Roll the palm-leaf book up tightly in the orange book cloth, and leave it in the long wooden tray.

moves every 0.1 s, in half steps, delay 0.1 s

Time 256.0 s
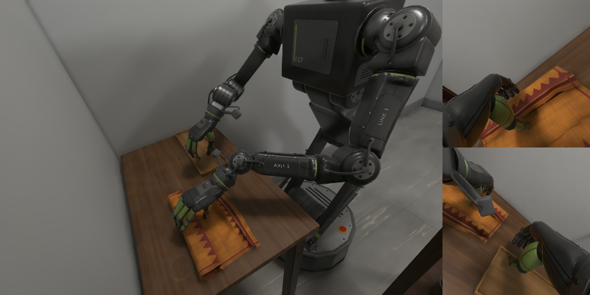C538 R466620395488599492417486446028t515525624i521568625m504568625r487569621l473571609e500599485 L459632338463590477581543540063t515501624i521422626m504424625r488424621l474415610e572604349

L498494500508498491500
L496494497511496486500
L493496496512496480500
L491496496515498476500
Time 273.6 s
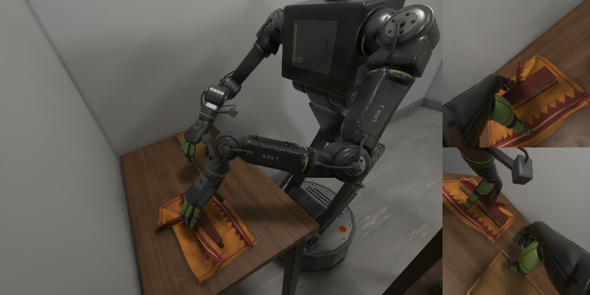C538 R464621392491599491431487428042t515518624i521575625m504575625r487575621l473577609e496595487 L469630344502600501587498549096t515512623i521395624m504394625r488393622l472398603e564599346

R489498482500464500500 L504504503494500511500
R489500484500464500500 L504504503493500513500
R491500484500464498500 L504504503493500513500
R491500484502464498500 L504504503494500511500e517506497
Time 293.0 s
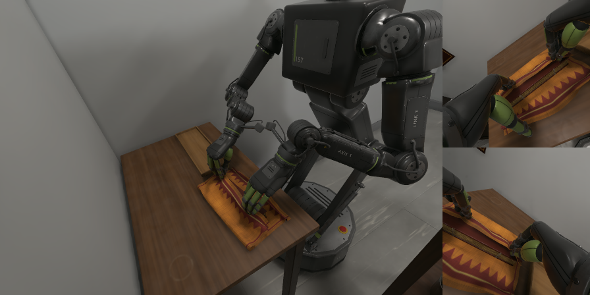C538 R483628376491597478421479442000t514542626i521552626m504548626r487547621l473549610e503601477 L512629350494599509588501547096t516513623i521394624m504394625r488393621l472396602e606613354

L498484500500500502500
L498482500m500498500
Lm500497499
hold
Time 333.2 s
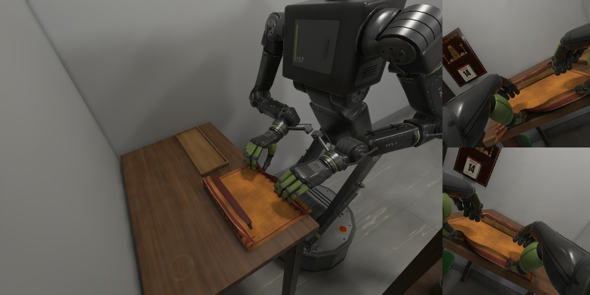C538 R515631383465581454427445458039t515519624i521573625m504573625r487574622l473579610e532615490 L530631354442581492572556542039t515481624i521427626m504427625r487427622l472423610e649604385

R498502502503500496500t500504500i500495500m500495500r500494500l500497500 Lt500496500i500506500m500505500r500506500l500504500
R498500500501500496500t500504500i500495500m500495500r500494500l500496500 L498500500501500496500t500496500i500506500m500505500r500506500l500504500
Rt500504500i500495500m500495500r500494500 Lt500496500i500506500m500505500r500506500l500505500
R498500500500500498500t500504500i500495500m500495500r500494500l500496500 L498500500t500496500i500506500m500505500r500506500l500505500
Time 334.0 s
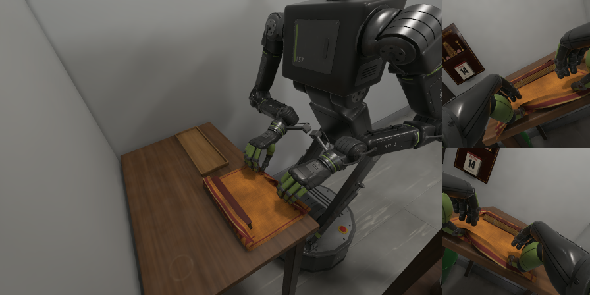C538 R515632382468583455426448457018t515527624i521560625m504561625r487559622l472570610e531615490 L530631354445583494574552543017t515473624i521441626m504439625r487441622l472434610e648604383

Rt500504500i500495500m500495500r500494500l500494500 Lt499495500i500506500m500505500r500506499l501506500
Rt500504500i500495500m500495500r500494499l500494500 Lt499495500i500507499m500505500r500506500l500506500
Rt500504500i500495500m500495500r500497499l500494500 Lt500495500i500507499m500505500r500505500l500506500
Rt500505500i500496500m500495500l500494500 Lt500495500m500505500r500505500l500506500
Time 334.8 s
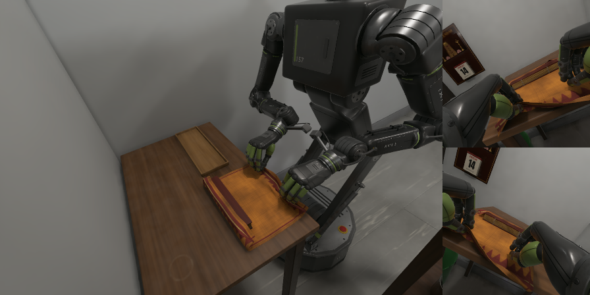C538 R515632382468583455426448457000t515537624i521551626m504551625r487550621l472556610e531615490 L530631354445583494574552543000t514464625i522452625m504451626r487453622l472449610e648604383

Rt500489500i500514501m500512500r500514501l500514500 Lt501493498i499503499
R500498502t500489500i500515501m500512500r500513500e494498499 Lt502488496i499506498m500504498
R504496503500500502500i500510500m500509500r500509500 Lt502483493i498509496m500505497
R507494504499500504500l500503499 Lt503480493i499510496
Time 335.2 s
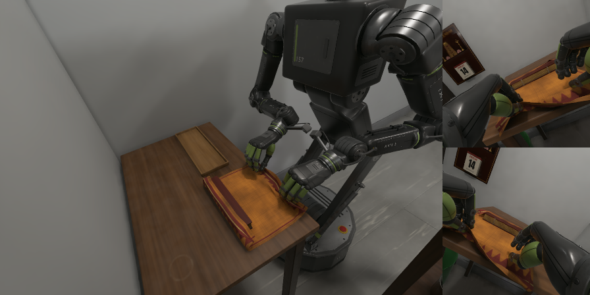C538 R515632382468583455426448457016t515531624i521562626m504561625r487562622l472565610e531615489 L530631354445583494574552543000t514463626i521451625m504452626r487453621l472451609e648604383

R511494506497500504500 Lm501505497
R513494507497498505500
R517498507496498507500
R519498508495498507500
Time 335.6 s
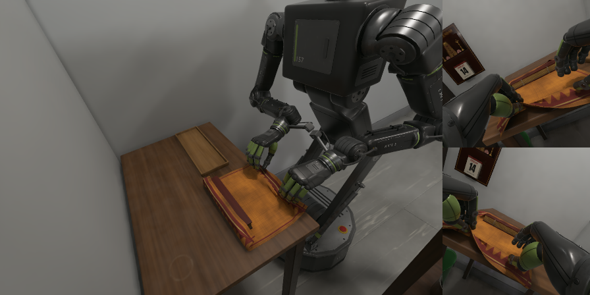C538 R517631383465582454428445458023t515528624i521566626m504566625r487566621l472568609e532615491 L530631354445583494574552543000t515462625i523452625m504453626r487453621l472451609e648604383

R519500508495498507500
R519502508495496507500
R517506507496496507500
R515508507496496507500
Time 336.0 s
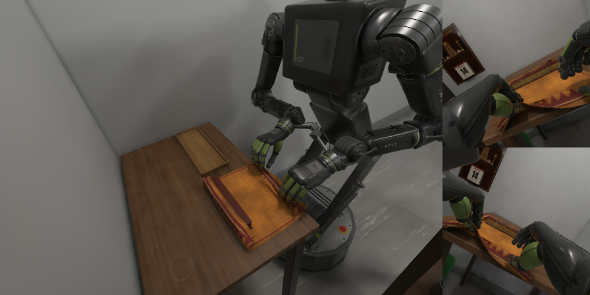C538 R521630385462577450432439459023t515528624i521566626m504566625r487566621l472568609e534615493 L530631354445583494574552543000t515462625i523452625m504453626r487453621l472451609e648604383

R515512505495496505500
R515516505495496505500
R510520502
R502522500499498504500e494500499
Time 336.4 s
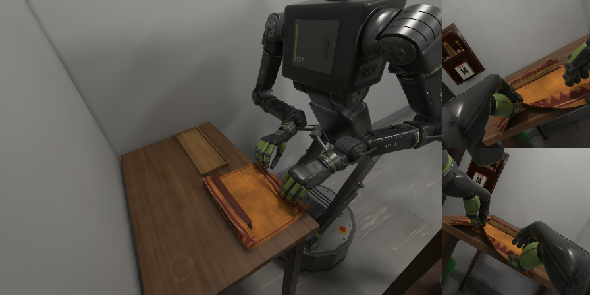C538 R525633386459574446436435459023t515528624i521566626m504566625r487566621l472568609e536615496 L530631354445583494574552543000t515462625i523452625m504453626r487453621l472451609e648604383

R496522499
R492518498498500502500
R487512495
R482506490
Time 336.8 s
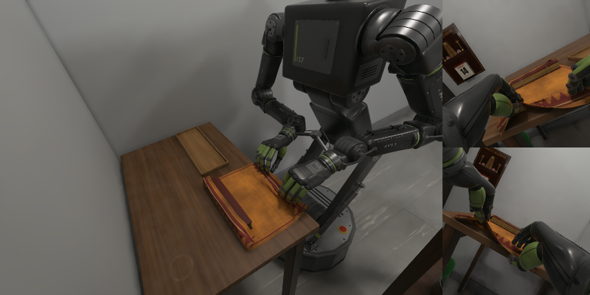C538 R524638386458572445438433459023t515528624i521566626m504566625r487566621l472568609e534615495 L530631354445583494574552543000t515462625i523452625m504453626r487453621l472451609e648605383

R482500490
R484496491
R485492493
R489488496
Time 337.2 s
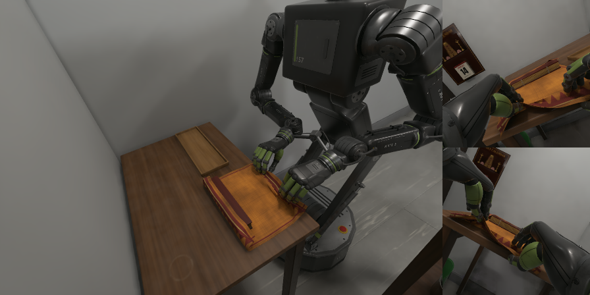C538 R521638384458572445438433459023t515528624i521566626m504566625r487566621l472568609e533615494 L530631354445583494574552543000t515462625i523452625m504453626r487453621l472451609e648605383

R494490499
R498492500
R498492500
Rt500503499
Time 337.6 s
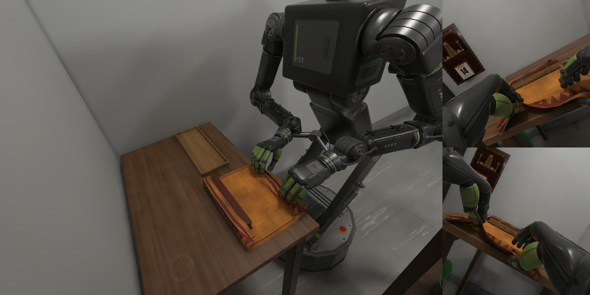C538 R520637383458572445438433459025t515526625i521566626m504566625r487566621l472568609e532615494 L530631354445583494574552543000t515462625i523452625m504453626r487453621l472451609e648605383

hold
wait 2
R498498500t500501500i500493500m500495500r500495500l500495500
R498496498t500499500
Ri500493499m500495500l500495500
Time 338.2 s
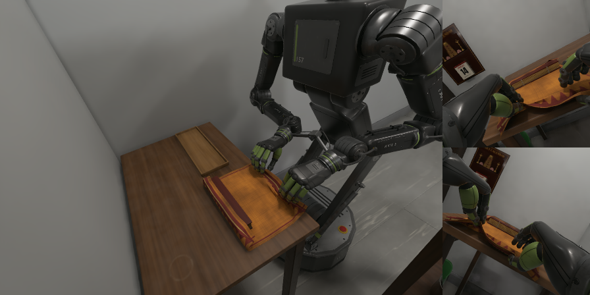C538 R520636383458572445438433459021t515527624i521563626m504564625r487564621l472566609e532615494 L530631354445583494574552543000t515462625i523452625m504453626r487453621l472451609e648605383

R500496498i500493499m500495500r500495500l500495500
Ri500494500m500495500r500495500l500496500
Rm500495500l500495500
Ri500495500m500495500r500495500l501495500
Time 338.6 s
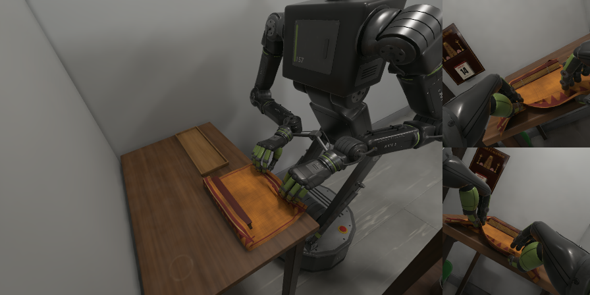C538 R520635382458572445438433459015t515527624i521555626m504558625r487558621l472560609e533615493 L530631354445583494574552543000t515462625i523452625m504453626r487453621l472451609e648605383

Ri500494499m500495500r500495500l501495500
Ri500494499m500495500r500495500l500495500
Ri500495499m500494500r500495500l500496500
Rm500494500r500495500l500495500
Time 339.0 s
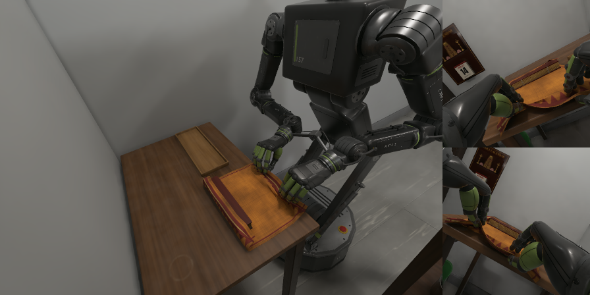C538 R520635383458572445438433459009t515527624i521549625m504552626r487552622l472554609e533615493 L530631354445583494574552543000t515462625i523452625m504453626r487453621l472451609e648605383

Rt500506499m500499499r500496500l500495500
Rt501512498i499497498m500499498
Rt500507500i500499500m500499500
Rt500504501i500501500
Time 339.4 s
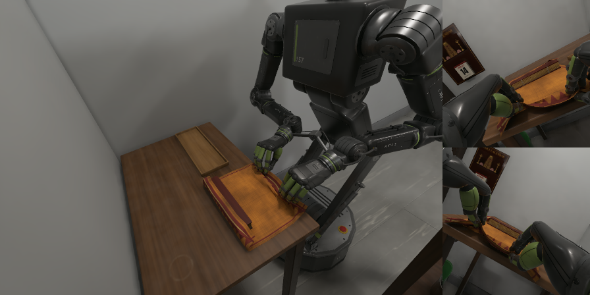C538 R520635383458572445438433459000t515533623i521547624m504548624r487548622l472549609e533615493 L530631354445583494574552543000t515462625i523452625m504453626r487453621l472451609e648605383

Rt500504501
Rt500505500
Rt500507500
Rt500507500
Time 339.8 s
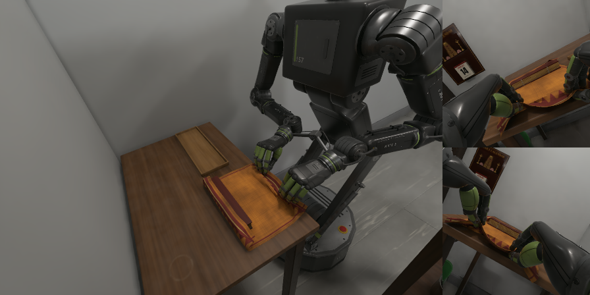C538 R520635383458572445438433459000t515535625i521549625m504547626r487547622l472549609e533615493 L530631354445583494574552543000t515462625i523452625m504453626r487453621l472451609e648605383

Rt500507500
Rt500507499i499500500
Rt501511497i499496499m500497499
Rt501516494i499492497m501496497
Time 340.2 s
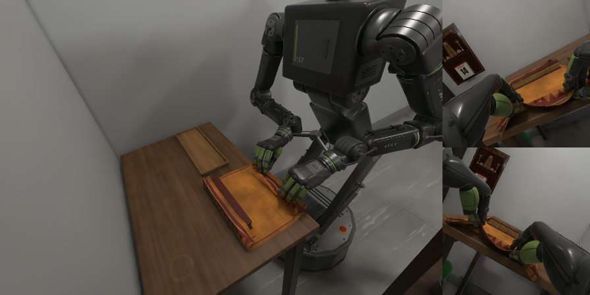C538 R520635383458572445438433459000t515538626i521552626m504548626r487547622l472549609e533615493 L530631354445583494574552543000t515462625i523452625m504453626r487453621l472451609e648605383

Rt502518493i499489496m501495497
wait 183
R498498500t502519492i499488495m500494497 L500498500t502479492i497511495
R498494500t502522491i499487495m500493497 L500496500t503476491i497512495m501506497
R498490502502500498500 L498492500500500502500
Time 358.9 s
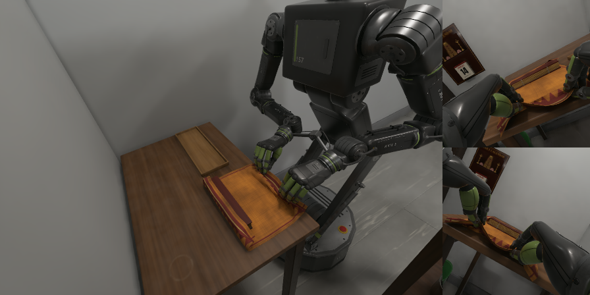C538 R520635383458572445438433459000t515540625i521551626m504548626r487547622l472549609e533615493 L530631354445583494574552543000t515462625i523452625m504453626r487453621l472451609e648604383

R498488502503500496500 L498490502499500504500
R494482499503500496500 L498484502497502504500
R492476498503500496500 L498480500497502505500
R492468498503500495500e487496491 L496474499496502507500
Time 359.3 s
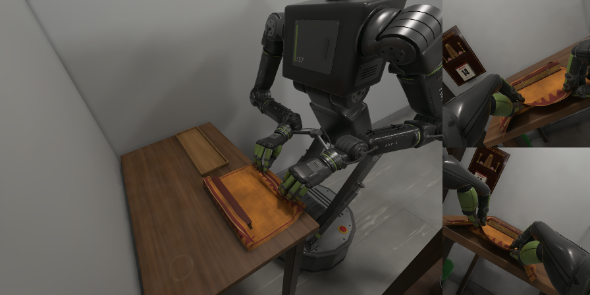C538 R520633383459574446437435458000t515541624i522551626m503547626r487547622l472549609e532615493 L530629354443582493573554542000t515460625i526452625m505452626r487453621l472451609e649604383

R491464496505500495500i497487495 L496468499497502505500
R489462496505500495500 L495466497497500504500
R486460497504498493500 L493464495
R480458496503498495500 L489464494500500500500
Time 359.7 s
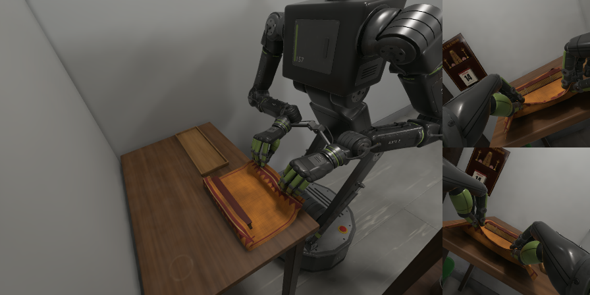C538 R518625382462577449434439456000t514541624i520551626m503547626r487547622l472549609e530614491 L529623353440579492571558540000t515460625i526452625m505452626r487453621l472451609e649604382

R479458494503498495500 L485462493500500498500
R475458491503498495500 L480462490501500496500e475514460
R474460489503496496500 L478464487503500495500
R472462488503496496500e463488478 L476466487503500495500
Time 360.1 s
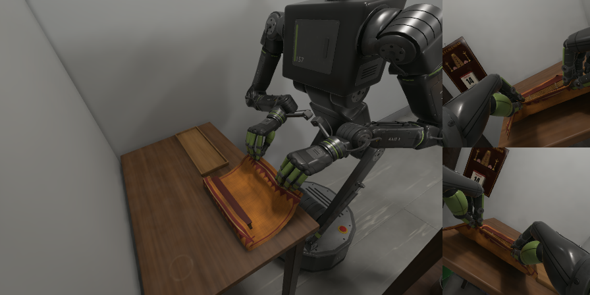C538 R514616381467580450433443453000t513541624i519551626m503547626r487547622l472549609e526614488 L526615352441580492572557540000t515460625i526452625m505452626r487453621l472451609e645606376

R470464488503498496500 L474470487503500495500
R468466487503498496500 L472470486503500495500
R468468486503498495500 L470470486503500495500
R468468486505500495500 L468472486504500493500
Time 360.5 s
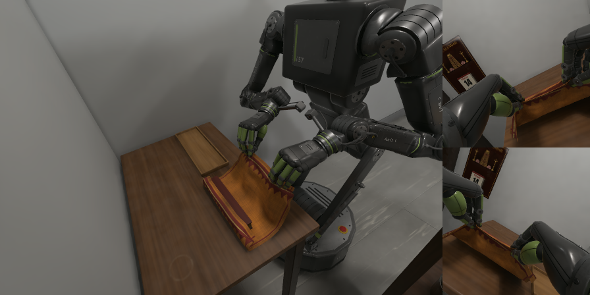C538 R507609377470582451432446450000t513541624i519551626m503547626r487547622l472549609e519611483 L521608348444583494574553542000t515460625i526452625m505452626r487453621l472451609e636610367

R467470483505500493500 L469476484504500493500
R465474483505500493500 L469478484504500493500
R462478484505500493500 L467480483504500493500
R461482482506500491500e469480471 L465484483504500491500
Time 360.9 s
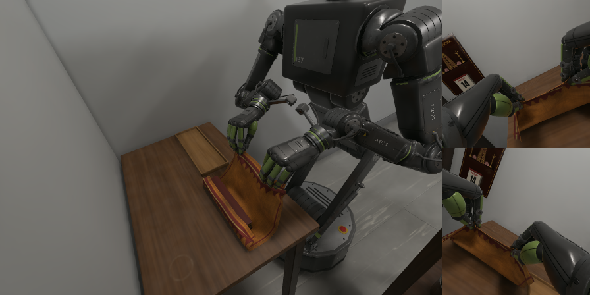C538 R500603374475585454430451448000t513541624i519552626m503547626r487547622l472549609e513608476 L514603345449586497577547543000t515460625i526452625m505452626r487453621l472451609e623612358

R461486480506500491500 L467488483506500491500
R461488482506502491500 L467490483506500491500
R463490482506502491500 L467490483504500491500
R465492483506500491500 L468492486504500491500
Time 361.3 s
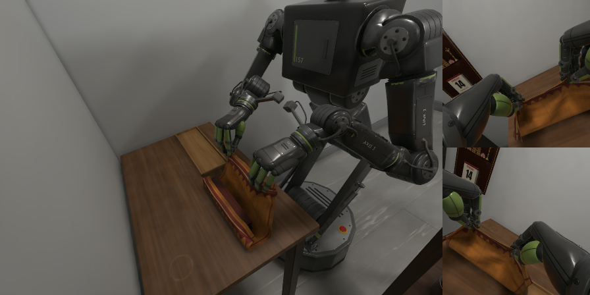C538 R491600369481589459426459446000t513541624i519552626m503547626r487547622l472549609e507604470 L506601341455589501580540545000t515460625i526453625m505452626r487453621l472451609e609612351

R466494485506500491500 L470494486506500491500
R468494487505500493500 L472494486505500493500
R474494489505500495500e481480484 L476496489504500493500
R479496492505500495500 L482496490503500495500
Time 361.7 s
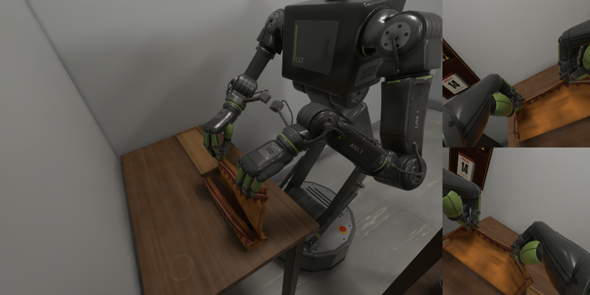C538 R484600365487592463424467444000t513541624i519552626m503547626r487547622l472549609e503600464 L499600337461592504582533546000t515460625i526453625m505452626r487453621l472451609e599610346

R483498493503500495500 L485494493503500496500
R487498495503500496500 L489494494501500496500
R490498498 L493496496
R494496501500500498500 L496498499500500498500
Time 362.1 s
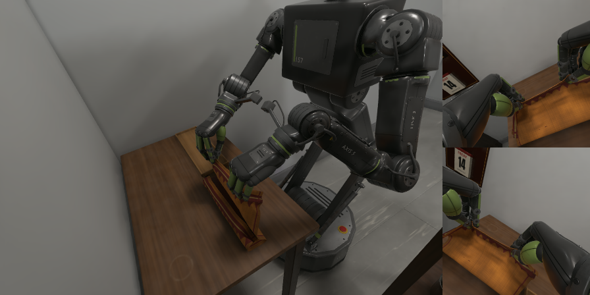C538 R480600363491594466423472443000t513541624i519552626m503547626r487547622l472549609e501597462 L495600335465593506584528547000t515460625i526453625m505452626r487453621l472451609e593608344

R498496502 L498498502
hold
hold
hold
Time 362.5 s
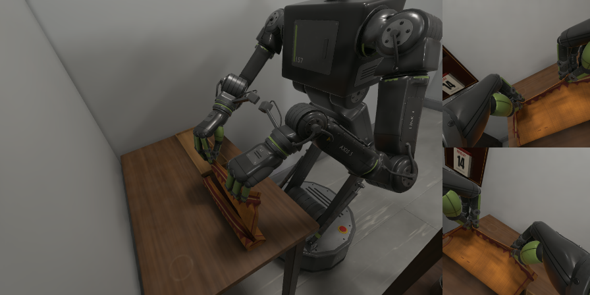C538 R479599363492594466422473443000t513541624i519552626m503547626r487547622l472549609e500597461 L495600335466594507584527547000t515460625i526453625m505452626r487453621l472451609e592608344

hold
R501498504 L504496503
hold
L504496503
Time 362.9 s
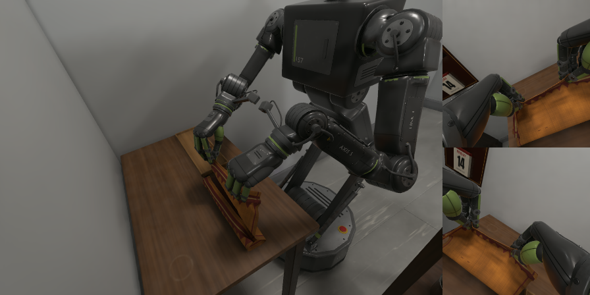C538 R479599363491594466422473443000t513541624i519552626m503547626r487547622l472549609e500597461 L495600335466594507584527547000t515460625i526453625m505452626r487453621l472451609e592608344

hold
hold
hold
R501496504 Lt502478491
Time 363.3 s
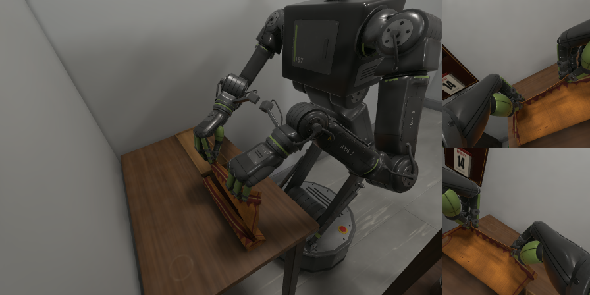C538 R479599363492594466422473443000t513541624i519552626m503547626r487547622l472549609e500597461 L495599335466594507584527547000t515460625i526453625m505452626r487453621l472451609e592608344

hold
hold
hold
hold
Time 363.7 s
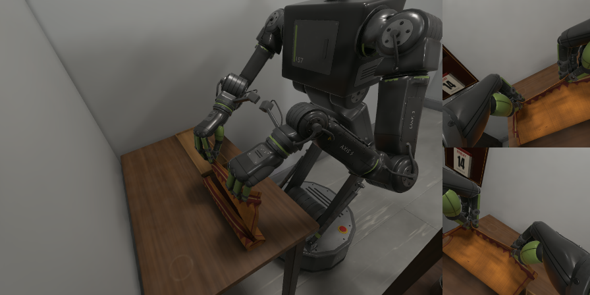C538 R479599363492594466422473443000t513541624i519552626m503547626r487547622l472549609e500597462 L495599335466594507584527547000t515460625i526453625m505452626r487453621l472451609e592608344

hold
hold
hold
R502498502
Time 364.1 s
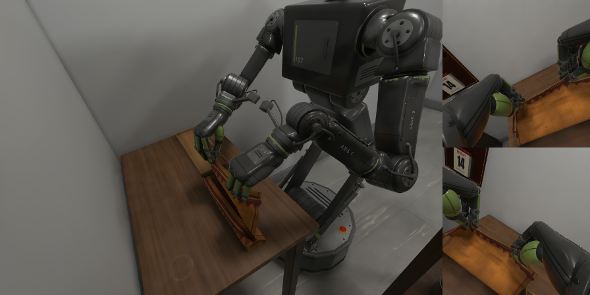C538 R479599363491594466422473443000t513541624i519552626m503547626r487547622l472549609e500597462 L495599335466594507584527547000t515460625i526453625m505452626r487453621l472451609e592608344

hold
hold
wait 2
R500498502 L500498502
R496498501 L498498500
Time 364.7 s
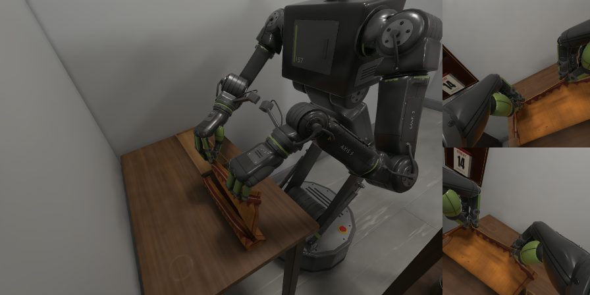C538 R479599363491594466422473443000t513541624i519552626m503547626r487547622l472549609e500597461 L495599335466594507584527547000t515460625i526453625m505452626r487453621l472451609e592608344

R492496498502500498500 L492498498500500498500
R489498496505502497500 L487498495501500494500
R481500492505502495500 L481502492502500492500
R475502491505502495500 L477504491504500493500
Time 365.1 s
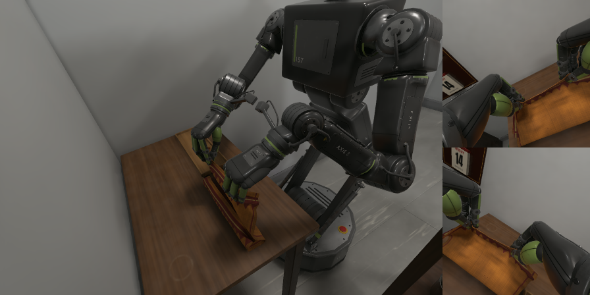C538 R477600362493595469421475443000t513541624i519552626m503547626r487547622l472549609e500596460 L493600334469595507585525547000t515460625i526453625m505452626r487453621l472451609e590607343

R474504489505502493500 L473504491504500493500
R474506485508502491500 L474506489504500491500
R471506484507502493500 L474508487504500491500
R471510484506500491500 L474508487504500491500
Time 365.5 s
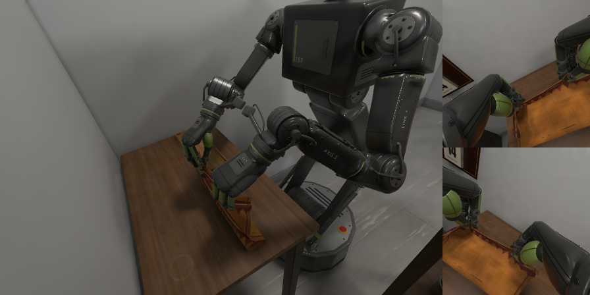C538 R471601358498597474419483443000t513541624i519552626m503547626r487547622l472549609e498592455 L487602331475596510586517548000t515460625i526453625m505452626r487453621l472451609e583604341

R472512486506500491500 L474510489504500491500
R472512488505500493500m502494496 L474512489504500491500
R474516489505500493500 L474516489504500491500
R476520489505500493500 L474518489504500493500
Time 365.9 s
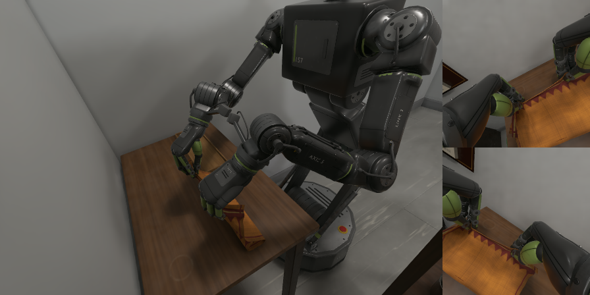C538 R465605355505598479419491442000t514541624i519552626m503547626r487547622l472549609e497588450 L481605328483598514587509548000t515460625i526453625m505452626r487453621l472451609e576601340

R478522489504500493500 L475520491504500493500
R480524490504502493500 L477522491505498493500
R477524491505500493500 L480524490505498493500
R480524490505500495500 L482526490504500493500
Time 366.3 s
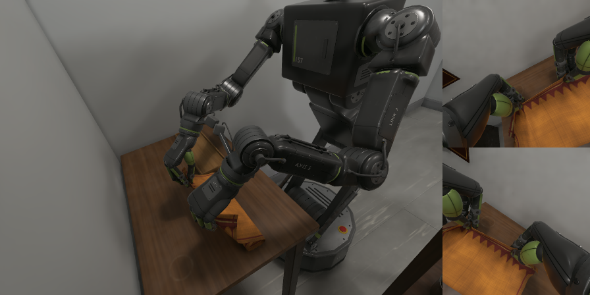C538 R460611352511598483418499443000t514542624i519552626m504548626r487547622l472549609e496585446 L475611325489598518587501549000t515460625i526453625m505452626r487453621l472451609e570598340

R484526491503500495500e491476486 L483526493501500494500
R487526493503500495500e485472491 L485524493503500496500
R488524498503500496500 L489522496503500496500
R492520500503500496500e496484491 L492518498501500496500
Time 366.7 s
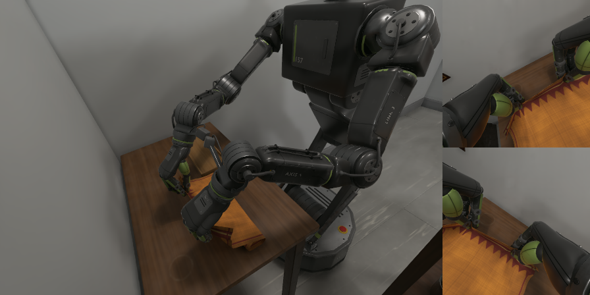C538 R456617350515598486418505442000t514542624i519552626m504548626r487547622l472549609e495580443 L472617323493598521587496549000t515460625i526453625m505452626r487453621l472451609e566596340

R494514501 L496514499501500496500
R496508501500502498500e495486495 L498512500
R500506502 L498506502
R498500502500500500500 L500502502
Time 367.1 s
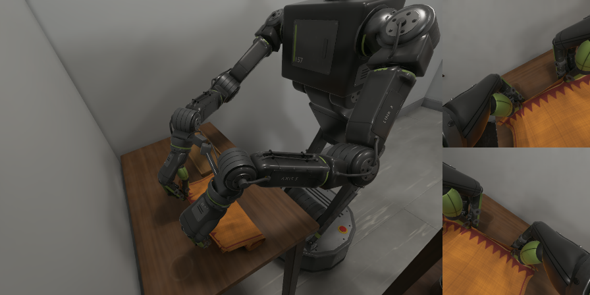C538 R455620349517598487418507443000t514542624i519552626m504548626r487547622l472549609e494578442 L471621322496598521587493549000t515460625i526453625m505452626r487453621l472451609e565595341

Re494492499
hold
R501498504
hold
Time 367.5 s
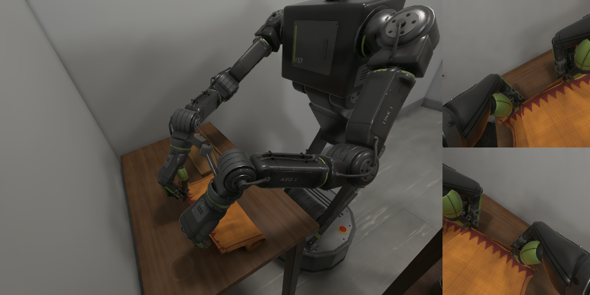C538 R454621349517598488418507443000t514541624i519552626m504548626r487547622l472549609e493577442 L470621322495598521587493549000t515460625i526453625m505452626r487453621l472451609e565596341

R501498504
L502498502500500498500
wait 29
R502500502
R500502502 L500500502
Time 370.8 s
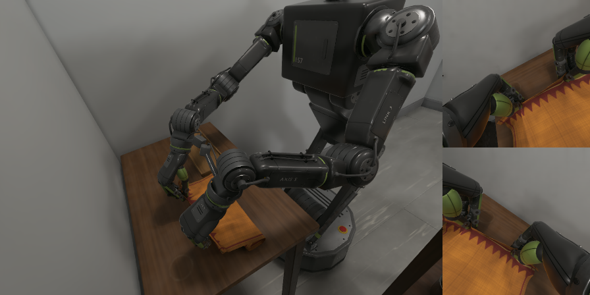C538 R454621349517598488418507443000t514541624i519552626m504548626r487547622l472549609e493577442 L471621322496598522587493549000t515460625i526453625m505452626r487453621l472451609e564595341

R498506502500500498500 L498506502
R498510502e500488490 L498510502500500498500
R498516500502500498500 L500514502
R498518502502500498500e500490490 L500516502502500498500
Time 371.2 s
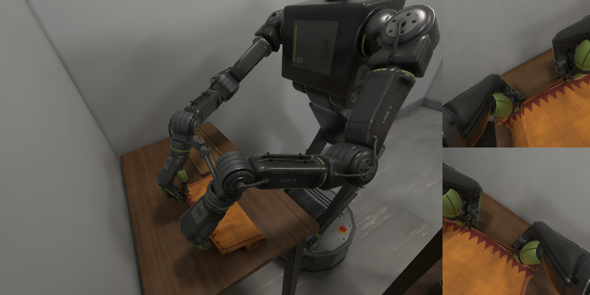C538 R454623349518598488418508443000t514541624i519552626m504548626r487547622l472549609e493576441 L470623322497598522587492549000t515460625i526453625m505452626r487453621l472451609e564595341

R502518502500500498500 L500520502503500496500
R501518504500500498500e500494492 L500518502
R502518502501500496500 L502516502500500498500
R501518504 L504520503
